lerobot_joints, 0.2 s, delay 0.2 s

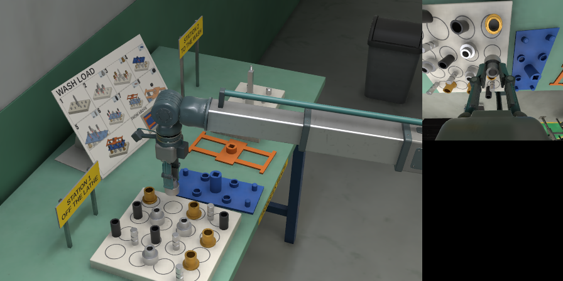R joints -7 94 208 208 0 -94 12, 917 104 100, 0 0 -100, -8 -100 0, 25. Torso joints 653. Base. Camera 464 1264 1138, 23 -77 -59, -96 -28 0
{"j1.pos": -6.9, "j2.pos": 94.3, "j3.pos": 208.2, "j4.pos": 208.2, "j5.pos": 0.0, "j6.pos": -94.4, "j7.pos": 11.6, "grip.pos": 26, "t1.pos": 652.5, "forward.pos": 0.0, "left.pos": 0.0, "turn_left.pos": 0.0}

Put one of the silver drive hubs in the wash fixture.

{"j1.pos": -6.9, "j2.pos": 94.4, "j3.pos": 208.3, "j4.pos": 208.3, "j5.pos": 0.0, "j6.pos": -94.6, "j7.pos": 11.6, "grip.pos": 0, "t1.pos": 652.6, "forward.pos": 0.0, "left.pos": -0.3, "turn_left.pos": 0.0}
